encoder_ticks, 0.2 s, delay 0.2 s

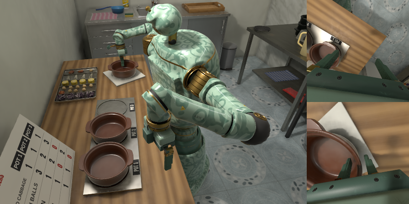R joints 99 131 -100 110 -117 94 -38, 168 -613 56, 1 5 -100, -19 -98 -5, 38. L joints 137 81 -101 113 159 -141 89, 400 421 253, 0 0 -100, 0 100 0, 110. Torso joints 242. Base. Camera 613 823 794, -35 -72 -60, -89 45 -1
3171,3536,916,3301,713,3116,1612,38,3608,2975,899,3333,3862,440,3055,110,242,0,0,2048

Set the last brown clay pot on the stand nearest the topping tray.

3178,3533,900,3300,710,3103,1622,38,3607,2975,899,3333,3860,442,3054,110,243,0,0,2048
